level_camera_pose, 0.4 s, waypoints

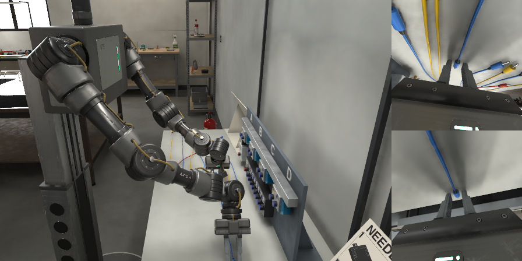R 118 712 707, 2 78 -62, 100 0 3, 24. L 96 712 1251, -2 85 52, -100 1 -5, 24. Base. Camera 731, 0 37 93, 100 0 0
R529678427502578438600500503024 L524678563498585552400501495024 B500500500

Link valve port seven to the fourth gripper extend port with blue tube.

R529679427502578438600500503024 L524679563498586552400501495024
